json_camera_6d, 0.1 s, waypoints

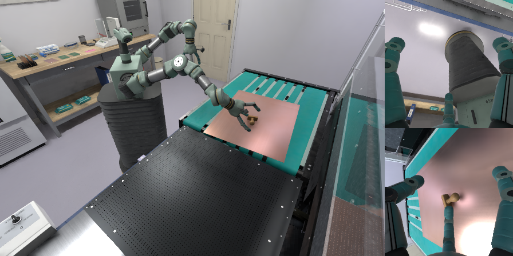R 317 -65 992, 82 36 45, -57 61 55, 96, tips 0 -53 147, 70 41 147, -30 18 147. L -14 -443 1282, 1 77 64, 15 63 -76, 142, tips 0 82 147, 71 -41 147, -71 -41 147. Camera 717, -1 -77 -64
{"right": {"position": [0.317, -0.065, 0.992], "rotation": [0.077, 0.710, -0.700, -0.574, 0.606, 0.551], "gripper": 0.096, "thumb": [0.000, -0.053, 0.147], "index": [0.070, 0.041, 0.147], "middle": [-0.030, 0.018, 0.147]}, "left": {"position": [-0.014, -0.443, 1.282], "rotation": [0.989, -0.103, 0.105, 0.146, 0.634, -0.760], "gripper": 0.142, "thumb": [0.000, 0.082, 0.147], "index": [0.071, -0.041, 0.147], "middle": [-0.071, -0.041, 0.147]}}

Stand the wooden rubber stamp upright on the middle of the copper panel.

{"right": {"position": [0.309, -0.084, 1.017], "rotation": [0.199, 0.671, -0.714, -0.561, 0.675, 0.479], "gripper": 0.093, "thumb": [0.000, -0.048, 0.147], "index": [0.070, 0.041, 0.147], "middle": [-0.030, 0.018, 0.147]}, "left": {"position": [-0.015, -0.443, 1.281], "rotation": [0.989, -0.104, 0.104, 0.146, 0.633, -0.760], "gripper": 0.142, "thumb": [0.000, 0.082, 0.147], "index": [0.071, -0.041, 0.147], "middle": [-0.071, -0.041, 0.147]}}
